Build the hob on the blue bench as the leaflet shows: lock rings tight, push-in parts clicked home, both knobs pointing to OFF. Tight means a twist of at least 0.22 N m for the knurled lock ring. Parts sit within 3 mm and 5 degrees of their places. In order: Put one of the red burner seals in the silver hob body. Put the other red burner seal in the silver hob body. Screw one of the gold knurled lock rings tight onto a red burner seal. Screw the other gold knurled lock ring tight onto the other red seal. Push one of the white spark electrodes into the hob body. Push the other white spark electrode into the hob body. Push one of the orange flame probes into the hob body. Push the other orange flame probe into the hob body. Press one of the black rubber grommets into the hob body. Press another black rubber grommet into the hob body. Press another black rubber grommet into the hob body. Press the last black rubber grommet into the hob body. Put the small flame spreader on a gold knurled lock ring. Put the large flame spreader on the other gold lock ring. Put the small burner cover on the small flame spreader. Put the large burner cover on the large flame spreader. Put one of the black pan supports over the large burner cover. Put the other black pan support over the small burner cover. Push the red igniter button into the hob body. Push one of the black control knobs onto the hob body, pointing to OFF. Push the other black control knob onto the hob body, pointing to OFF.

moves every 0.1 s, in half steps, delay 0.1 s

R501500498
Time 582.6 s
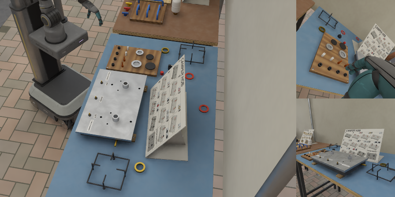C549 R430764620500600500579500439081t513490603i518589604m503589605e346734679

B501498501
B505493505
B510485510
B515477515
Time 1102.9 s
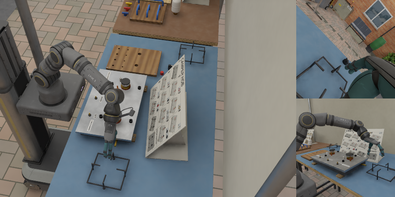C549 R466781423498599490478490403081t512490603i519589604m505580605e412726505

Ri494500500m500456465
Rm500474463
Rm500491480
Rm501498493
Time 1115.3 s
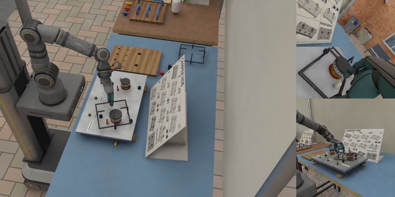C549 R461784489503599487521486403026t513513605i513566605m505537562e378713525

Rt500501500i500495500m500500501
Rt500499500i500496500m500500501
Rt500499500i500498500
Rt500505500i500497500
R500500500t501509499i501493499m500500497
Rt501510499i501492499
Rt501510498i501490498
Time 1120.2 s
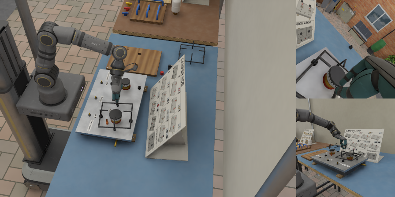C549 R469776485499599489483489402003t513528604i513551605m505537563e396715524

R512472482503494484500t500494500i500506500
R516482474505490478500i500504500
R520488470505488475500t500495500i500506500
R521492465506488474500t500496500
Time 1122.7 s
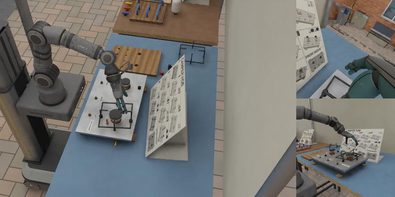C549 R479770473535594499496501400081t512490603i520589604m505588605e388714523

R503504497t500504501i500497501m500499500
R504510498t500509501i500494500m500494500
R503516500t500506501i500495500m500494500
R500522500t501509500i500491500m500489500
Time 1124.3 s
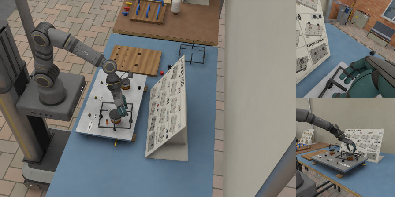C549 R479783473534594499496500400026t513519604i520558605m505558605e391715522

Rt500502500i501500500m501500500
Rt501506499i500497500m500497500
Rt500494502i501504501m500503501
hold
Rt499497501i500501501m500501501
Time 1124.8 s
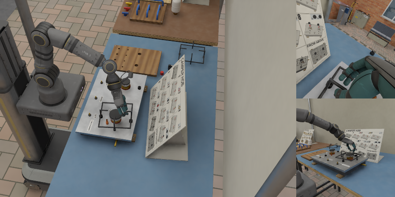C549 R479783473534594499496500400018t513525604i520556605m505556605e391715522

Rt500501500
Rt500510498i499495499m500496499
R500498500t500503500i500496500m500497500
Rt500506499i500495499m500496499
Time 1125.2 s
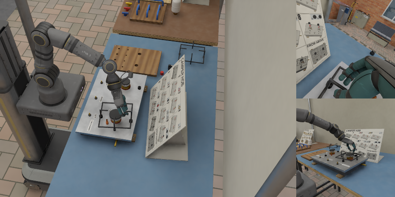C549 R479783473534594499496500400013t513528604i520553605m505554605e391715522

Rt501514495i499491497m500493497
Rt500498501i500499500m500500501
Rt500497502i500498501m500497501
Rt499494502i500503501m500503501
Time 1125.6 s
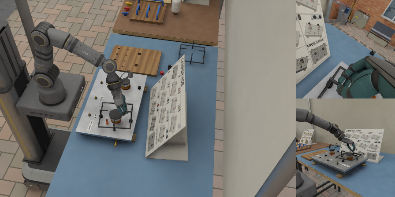C549 R479783473534594499496500400008t513530604i520550605m505551605e391715522

Rt500506498i500497499m500497498
Rt501510497i500496498m500496498
Rm500495499
Rt501507498i499496499
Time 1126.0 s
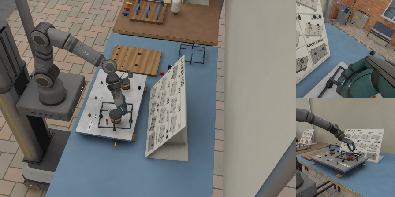C549 R479783473534594499496500400001t513534603i520547604m505549604e391715522

Rt501507498m500496499
Rt501508497i499496499m500495498
Rt501509497i499495499m499494498
hold
hold
Rt500510496i499495498m500494497
hold
Rm500493497
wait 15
Ri500497499m499493496
hold
Rt500504499i500499500m500497499
Rt500499500i499500500m501500500
Ri499501500m501501500
Rt500499500i500502500m500502500
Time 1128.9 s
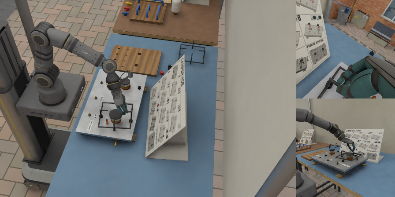C549 R479783473534594499496500400003t513533603i519548605m506550605e391714522

R501502498t500498500i500502500m500502500
Rt500497500i500503500m500503500
Rt500496500i500503500m500503500
Rt500498500m500502500
Rt500497500i500502500
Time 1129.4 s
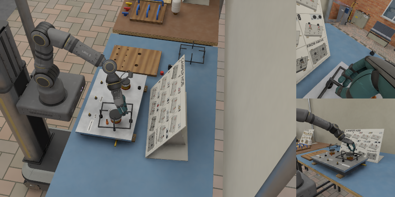C549 R479783473534594499496500400009t513530603i519551605m506553605e391715522

Rt500497500i500502500m500501500
R501502498t500496501
R501504498i501502501
hold
R501502498
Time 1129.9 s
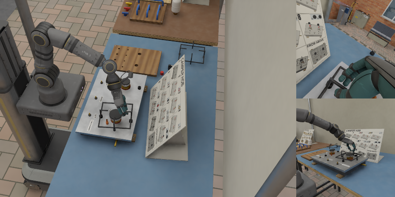C549 R479783473534594499496500400015t513526604i520553605m506553605e391715522

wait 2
Ri500498500
Rt500505500i500494500m500496500
Ri500494500
Rt500505500i500493499m500496500
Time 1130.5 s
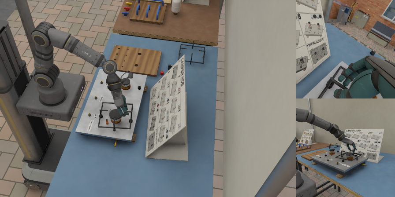C549 R479784473534594499496500400011t513527604i520550606m506552605e391715522

Rt500505500i500493499m500495500
Rt500504500i500499499
Rt500499500i499500500m500495500
Rm500495500
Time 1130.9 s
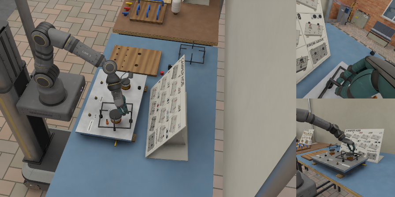C549 R479784473534594499496500400003t513531605i521547605m506546605e391715522

Rt501508498i499495499m499498499
Rt502521492i498490496m499494496
Rt502524490i498490496m499493495
Rm499492495
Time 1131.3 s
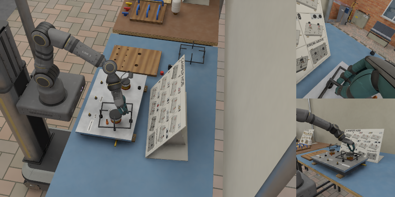C549 R479784473534594499496500400000t513532604i520546605m505545605e391715522

Ri497489495
Rt502520492
Rt502516492m500494497
Rt501507497i499495498m501498499
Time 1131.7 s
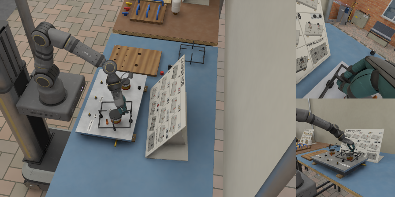C549 R479784473534594499496500400000t513540602i519544604m504542603e391715522

Rt501506497
hold
Rt501507497
R501498498t501505498i499496498m500499499
Rt501504499i499497499m500499500
R501496496500504500500t500503499
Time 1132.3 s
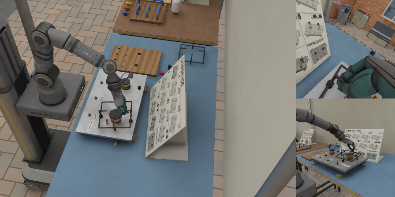C549 R479784473534594499496500400000t513538603i519544605m506543604e392715522

R499496494500506500500t500502499m499500500
R499496492500510500500t500502499i500497499
R499498489500510500500
R500500487500512500500
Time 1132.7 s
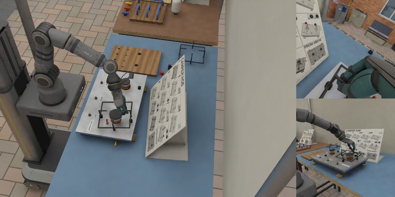C549 R479783472534594497491500400000t513538603i520544605m505543604e393715522

R500500487500512500500t500501500
R499500489500510500500t500502499
R499500492500508500500t501503499
R498500493t501505499i499497499m501499500
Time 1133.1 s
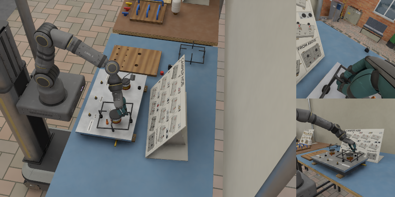C549 R479783470534594495484500401000t513537603i520544605m505543604e394715522

Rt501506498m500498499
Rt501507497i499496498
Rt501507497i499495498m500497499
hold
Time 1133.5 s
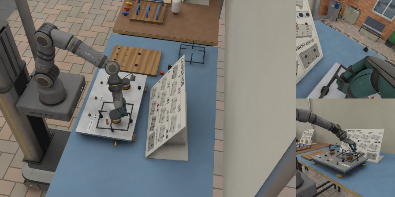C549 R479783469534594494483500401000t513539603i520544605m505543604e394715522

hold
R501500498
R501502498
R501504498
R503504500
R503504500
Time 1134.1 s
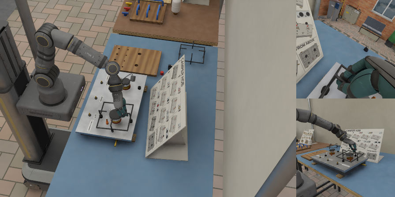C549 R479784469533594494483500401000t514539603i520544605m505543604e395715522

R503504500
R502504501
R502506501
R503506503
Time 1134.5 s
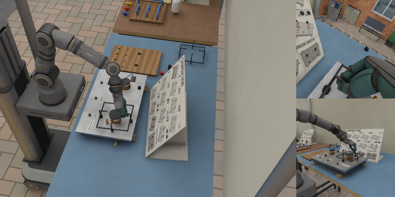C549 R479785470533594494483500401000t514539603i520544605m505543604e395716522

R504506501
R503506503
R502506501
R502504501
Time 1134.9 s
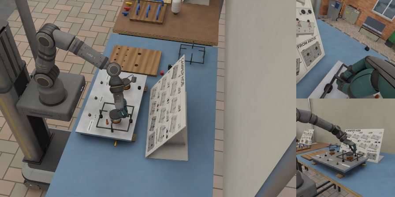C549 R480786470533594494483500401000t514539603i520544605m505543604e396716522

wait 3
R500500497t500503499i499497499m500499499
R499500494t499498501i499500500m500501501
Rt499492501i500504500m500506501
Rt499487501i500510500m500511501
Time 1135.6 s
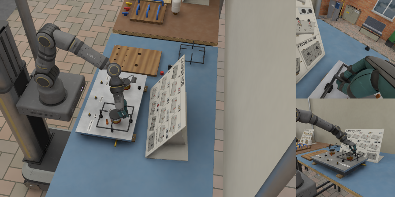C549 R480787470534594494484500401000t513537603i520545605m505544604e396716521

Rt500482501i501511500m500514500
Rt500486501i500512501m500512501
Ri500508500
Rm500504500
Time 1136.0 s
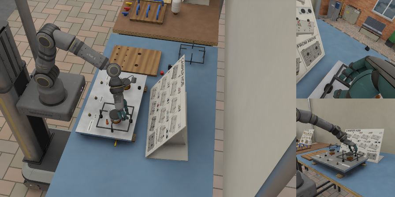C549 R480787469534594494483500401024t513521604i520557605m505558605e396716521

R501498498
R500486500t500499500
R502470501
R500446503
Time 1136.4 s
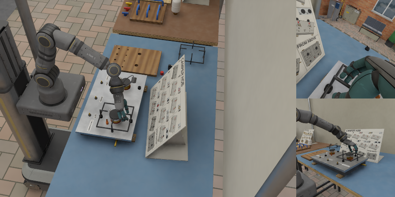C549 R480785469534594494483500401029t513518605i520560605m505561605e396716522

R501432506500498500500
R500436513496488502500
R501452524493476505500
R501470534491466508500
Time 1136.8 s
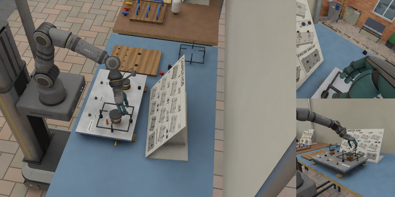C549 R480774471533594494488499401030t513518605i520560605m505561605e391715523

R503482541490462510500
R503488544488460508500
R503492544488460508500
R501492542490460510500
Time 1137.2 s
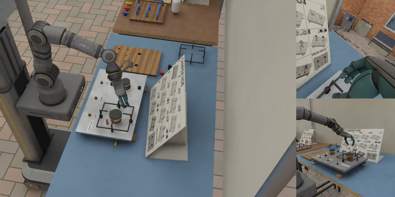C549 R480771479529596495512492401030t513518605i520560605m505561605e385714524

R501490542490460510500
R502488545491460508500
R500490544491460508500
R501490542490460510500
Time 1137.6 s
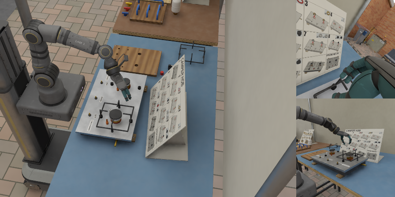C549 R480769488525597496540486409030t513518605i520560605m505561605e379713525

R504490542490460510500
R504490542490460510500
R504490542491460508500
R503490544490460510500
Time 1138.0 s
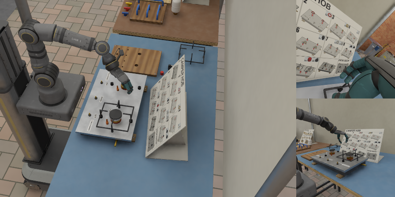C549 R480767495520598495560483422030t513518605i520560605m505561605e376714525

R503488544490460510500
R501490542490460510500
R502490538491464508500
R504494529493472505500
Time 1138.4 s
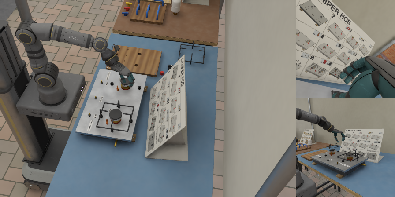C549 R480765503516598492579482441030t513518605i520560605m505561605e373714525

R505496519495482503500
R504498508499490502500
hold
hold
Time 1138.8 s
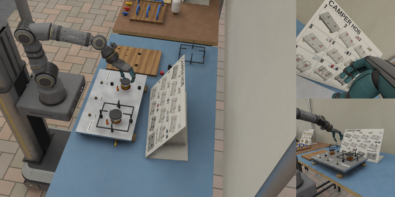C549 R481765507515598491585482451030t513518605i520560605m505561605e372714524

hold
hold
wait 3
B500501500
B502509500
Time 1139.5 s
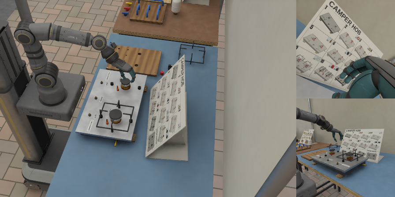C549 R481765506515598492585483451030t513518605i520560605m505561605e372714524

B505522500
R503502503 B509537500
B511548501
B513555501
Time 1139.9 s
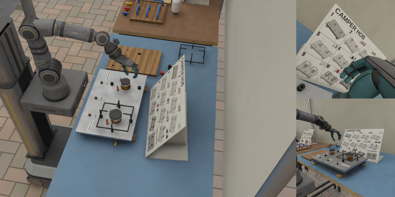C549 R486765519515598492585483451030t513518605i520560605m505561605e378714537

B513558501
B513558500
B512552500
B510542500
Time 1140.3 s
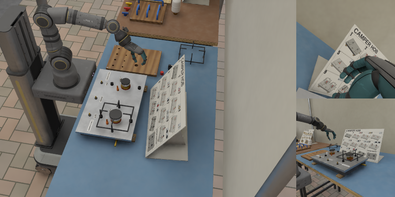C549 R497765544515598491585483451030t513518605i520560605m505561605e387714559

B507529501
B503515500
hold
hold
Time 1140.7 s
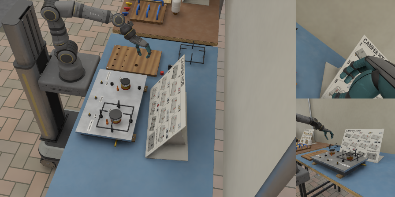C549 R499765549515598492585483451030t513518605i520560605m505561605e390714567

hold
hold
R508500509500498500500
R518502520500494497500
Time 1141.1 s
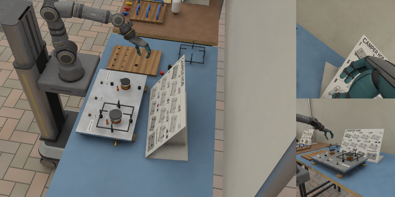C549 R500765550515598492586483451030t513518605i520560605m505561605e391714567

R535506542498490496500
R549510561497486495500
R562512576497482495500
R565514582498480493500
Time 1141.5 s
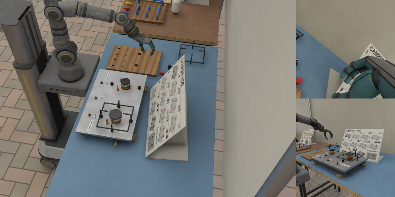C549 R507766559519598491589479458030t513518605i520560605m505561605e397713568

R567512583498480493500
R565512582498480493500
R569514577498480493500
R574518568498480493500
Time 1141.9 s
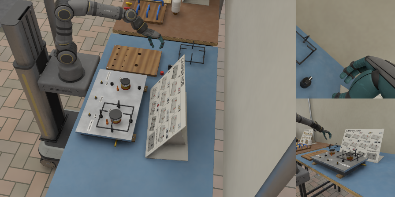C549 R520769574523597492592475470030t513518605i520560605m505561605e408714570

R581524553498486493500
R588530538499490494500
R595536529501492496500
R599536521501494496500
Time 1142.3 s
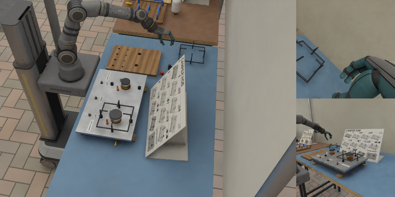C549 R535774583526596493594473477030t513518605i520560605m505561605e423719573

R600538520501494496500
R598538519498494496500
R600538517498494496500
R598540516499494494500
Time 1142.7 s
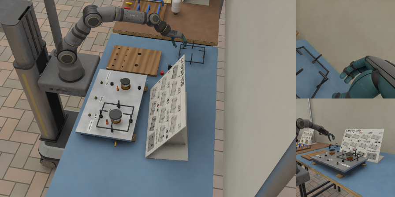C549 R553781588528596494594471481030t513518605i520560605m505561605e440729575

R585548513
R565556509500496497500
R539552503
R518540500
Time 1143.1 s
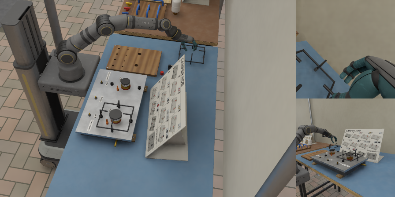C549 R567792590529596494594470484030t513518605i520560605m505561605e452743577

R505522497
R501508498501500498500
R500500497
hold
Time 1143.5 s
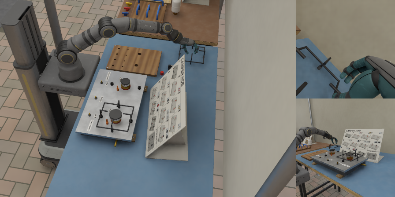C549 R567794590530595495594470484030t513518605i520560605m505561605e452744577

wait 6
R500500497
R500504497
R503512497
R504520498
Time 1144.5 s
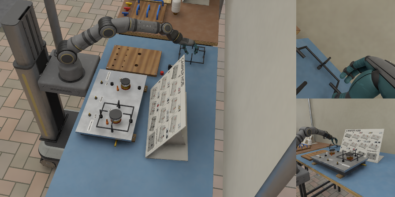C549 R567794590530595495594470484030t513518605i520560605m505561605e453744577

R507524498
R507526498
R507526498
R507524498
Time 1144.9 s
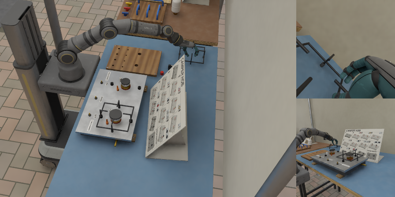C549 R569799590530595495594470483030t513518605i520560605m505561605e454747578

R505520497
R504512498
hold
hold
